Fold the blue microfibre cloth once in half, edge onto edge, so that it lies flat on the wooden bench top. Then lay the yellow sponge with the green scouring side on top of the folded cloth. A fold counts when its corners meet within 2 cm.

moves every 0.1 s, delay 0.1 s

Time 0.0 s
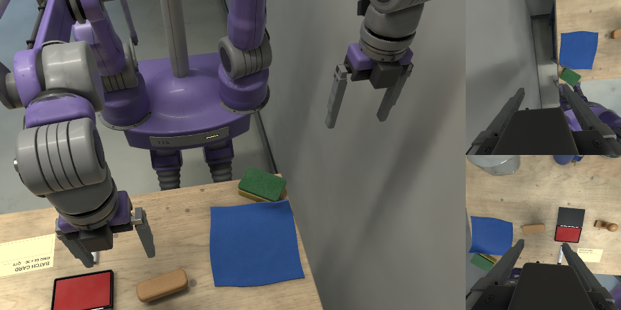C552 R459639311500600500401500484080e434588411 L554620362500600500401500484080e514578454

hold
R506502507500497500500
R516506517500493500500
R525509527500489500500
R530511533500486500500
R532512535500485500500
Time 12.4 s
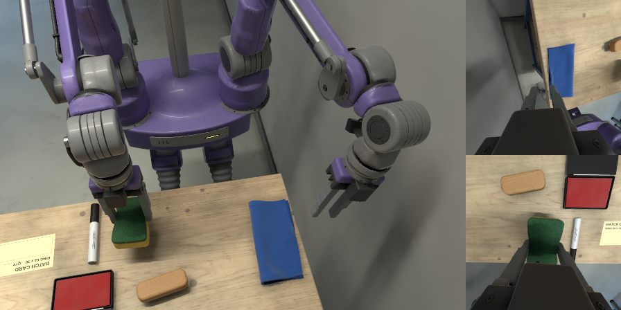C552 R452669344500600500400500492054e426578440 L546661342478598499403478492028e521582437

L529472503501500485500
L525476503501500487500
L515486501501500492500
hold
hold
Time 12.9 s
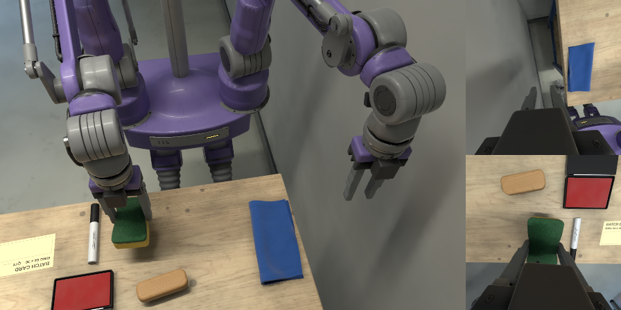C552 R452669344500600500400500492054e426578440 L558649343500600500400500492028e520581439

hold
R515500500
R532500500
R544500499
R549500499
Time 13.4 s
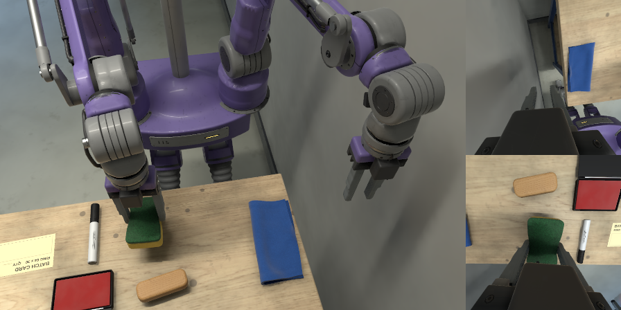C552 R461669344500600500400500492054e427578439 L558649343500600500400500492028e520581439

R551500500
R551501500
R551501500
R551500500
R552500500
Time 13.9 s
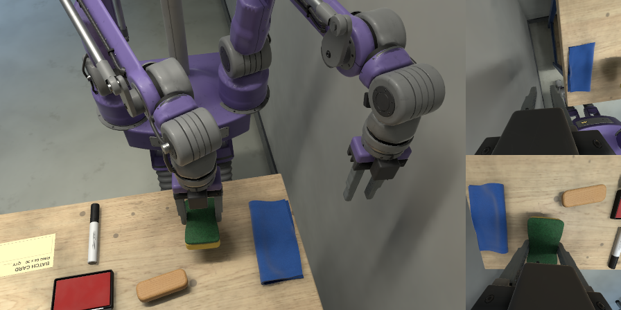C552 R489669343499600500400499492054e434581429 L558649343500600500400500492028e520581439

R551500499
R551500499
R550503500500499499500
R542511500
R531520500
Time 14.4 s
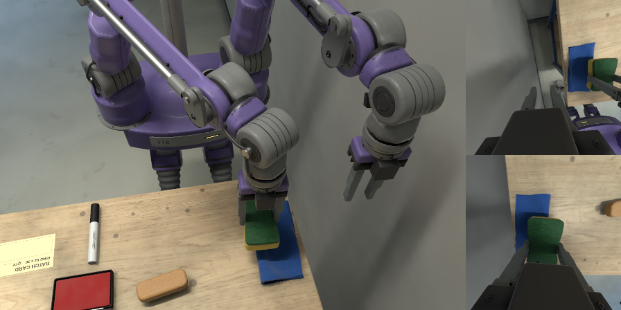C552 R517670343500600500400500491054e446587418 L558649343500600500400500492028e520581439

R517525500
R505523500500500500526
R500514499
hold
hold
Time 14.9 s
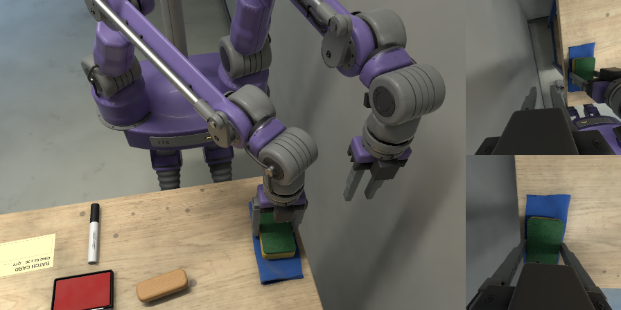C552 R523680342500600500400500491076e453591414 L558649343500600500400500492028e520581439

R499497500
R499485500
R499471501
R497461505
R493457509
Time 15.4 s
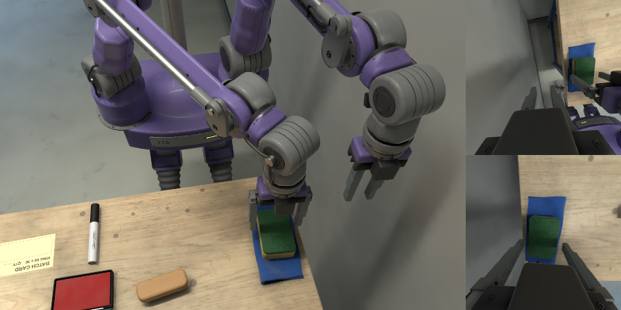C552 R523671343500600500400500492080e452590415 L558649343500600500400500492028e520581439

R489460511
R488467512
R493481508
hold
hold
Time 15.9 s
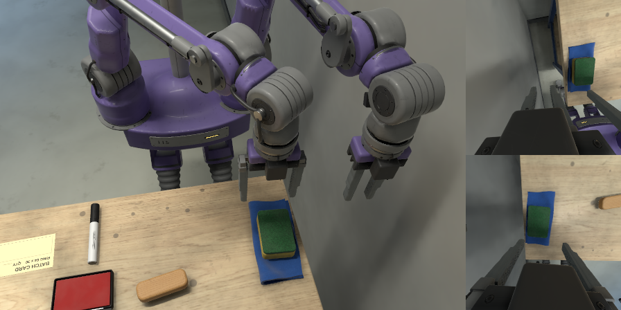C552 R518655348500600500400500492080e445585421 L558649343500600500400500492028e520581439

hold
hold
hold
R500500500
hold
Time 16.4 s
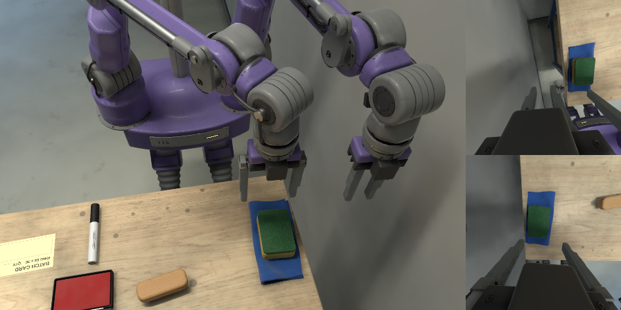C552 R518655348500600500400500492080e446585421 L558649343500600500400500492028e520581439

hold
hold
hold
hold
hold
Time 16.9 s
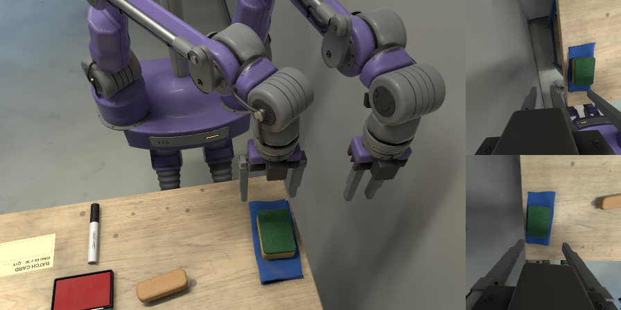C552 R518655348500600500400500491080e446585421 L558649343500600500400500492028e520581439

done
